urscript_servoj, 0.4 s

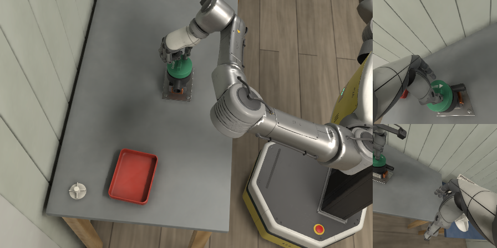R joints 88 76 -45 112 -96 95 -125, 533 -227 234, 0 0 -100, 100 0 0, 104, tips 9 -10 133, 25 112 135, 7 113 135, -11 113 131. L joints 111 45 -95 105 79 -90 117, 684 91 138, 0 1 -100, -80 -60 0, 30, tips 13 -17 135, 16 -80 135, 7 -47 80, -11 -43 71. Torso joints 531. Base. Camera 404 839 1245, 12 -44 -89, -92 -38 6
servoj([1.5285, 1.3275, -0.7915, 1.9568, -1.6733, 1.6599, -2.1740]) # right
rq_move(0) # right
set_thumb([0.009, -0.010, 0.133]) # right
set_index([0.025, 0.112, 0.135]) # right
set_middle([0.007, 0.113, 0.135]) # right
set_ring([-0.011, 0.113, 0.131]) # right
servoj([1.9337, 0.7904, -1.6510, 1.8348, 1.3792, -1.5690, 2.0494]) # left
rq_move(180) # left
set_thumb([0.013, -0.017, 0.135]) # left
set_index([0.016, -0.080, 0.135]) # left
set_middle([0.007, -0.047, 0.080]) # left
set_ring([-0.011, -0.043, 0.071]) # left
set_torso([0.531])
set_base([0.000, 0.000, 0.0000])

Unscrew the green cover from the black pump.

servoj([1.9306, 0.8003, -1.6459, 1.8505, 1.3767, -1.5658, 2.0529]) # left
rq_move(190) # left
set_thumb([0.014, -0.021, 0.134]) # left
set_base([0.000, 0.000, -0.0001])
